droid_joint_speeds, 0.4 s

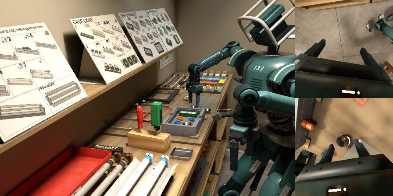R joints 63 109 -80 129 -93 72 5, 252 -447 60, 0 0 -100, 27 -96 0, 64. L joints 71 80 -55 89 -94 106 -42, 406 517 183, -1 0 -100, -75 -66 0, 110. Torso joints 404. Base. Camera 854 1396 675, -16 -94 -29, -98 18 -2

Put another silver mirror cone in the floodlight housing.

[-0.03, -0.02, -0.04, -0.01, -0.04, -0.05, 0.01, 0.42, 0.00, 0.00, 0.00, 0.00, 0.00, 0.00, 0.00, 0.00, 0.000, 0.000, 0.000, 0.000]
